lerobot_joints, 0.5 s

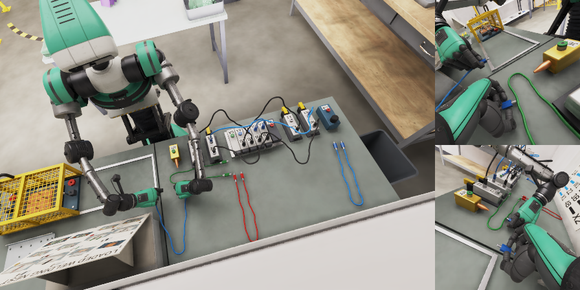R joints 71 5 -46 48 81 -87 -51, 564 20 49, -26 2 -97, 8 100 0, 2, tips 18 34 106, 18 58 108, 7 44 63, -10 43 56, -22 41 51. L joints 75 16 -52 30 89 -100 -86, 563 165 -2, -26 5 -96, 19 98 0, 11, tips 17 -28 106, 17 -66 108, 6 -43 74, -10 -40 65, -21 -40 59. Torso joints 229. Base. Camera 911 311 992, -46 6 -89, 31 95 -9
{"right_j1.pos": 71.3, "right_j2.pos": 5.2, "right_j3.pos": -46.2, "right_j4.pos": 47.6, "right_j5.pos": 80.9, "right_j6.pos": -87.2, "right_j7.pos": -50.5, "right_grip.pos": 2, "right_thumb_x.pos": 17.9, "right_thumb_y.pos": 34.5, "right_thumb_z.pos": 105.9, "right_index_x.pos": 18.3, "right_index_y.pos": 58.1, "right_index_z.pos": 107.8, "right_middle_x.pos": 6.7, "right_middle_y.pos": 44.5, "right_middle_z.pos": 63.0, "right_ring_x.pos": -9.9, "right_ring_y.pos": 43.0, "right_ring_z.pos": 55.8, "right_little_x.pos": -21.6, "right_little_y.pos": 41.5, "right_little_z.pos": 51.1, "left_j1.pos": 75.2, "left_j2.pos": 15.6, "left_j3.pos": -52.4, "left_j4.pos": 29.5, "left_j5.pos": 89.5, "left_j6.pos": -99.8, "left_j7.pos": -86.0, "left_grip.pos": 12, "left_thumb_x.pos": 17.1, "left_thumb_y.pos": -28.2, "left_thumb_z.pos": 106.3, "left_index_x.pos": 17.4, "left_index_y.pos": -65.9, "left_index_z.pos": 107.6, "left_middle_x.pos": 6.4, "left_middle_y.pos": -43.1, "left_middle_z.pos": 74.4, "left_ring_x.pos": -9.6, "left_ring_y.pos": -40.2, "left_ring_z.pos": 65.5, "left_little_x.pos": -21.3, "left_little_y.pos": -39.5, "left_little_z.pos": 58.9, "t1.pos": 229.0, "forward.pos": 0.0, "left.pos": 0.0, "turn_left.pos": 0.0}

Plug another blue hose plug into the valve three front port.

{"right_j1.pos": 71.4, "right_j2.pos": 5.2, "right_j3.pos": -46.2, "right_j4.pos": 47.6, "right_j5.pos": 80.9, "right_j6.pos": -87.1, "right_j7.pos": -50.5, "right_grip.pos": 0, "right_thumb_x.pos": 18.2, "right_thumb_y.pos": 48.5, "right_thumb_z.pos": 98.8, "right_index_x.pos": 22.3, "right_index_y.pos": 42.2, "right_index_z.pos": 96.8, "right_middle_x.pos": 6.7, "right_middle_y.pos": 44.6, "right_middle_z.pos": 63.0, "right_ring_x.pos": -10.0, "right_ring_y.pos": 43.2, "right_ring_z.pos": 55.4, "right_little_x.pos": -21.0, "right_little_y.pos": 40.6, "right_little_z.pos": 51.8, "left_j1.pos": 75.5, "left_j2.pos": 14.9, "left_j3.pos": -52.5, "left_j4.pos": 27.7, "left_j5.pos": 89.2, "left_j6.pos": -99.6, "left_j7.pos": -87.2, "left_grip.pos": 4, "left_thumb_x.pos": 17.1, "left_thumb_y.pos": -33.2, "left_thumb_z.pos": 106.3, "left_index_x.pos": 18.4, "left_index_y.pos": -60.3, "left_index_z.pos": 107.7, "left_middle_x.pos": 6.4, "left_middle_y.pos": -43.2, "left_middle_z.pos": 74.6, "left_ring_x.pos": -9.6, "left_ring_y.pos": -40.7, "left_ring_z.pos": 65.2, "left_little_x.pos": -21.2, "left_little_y.pos": -39.5, "left_little_z.pos": 59.0, "t1.pos": 229.0, "forward.pos": 0.0, "left.pos": -0.2, "turn_left.pos": 0.0}
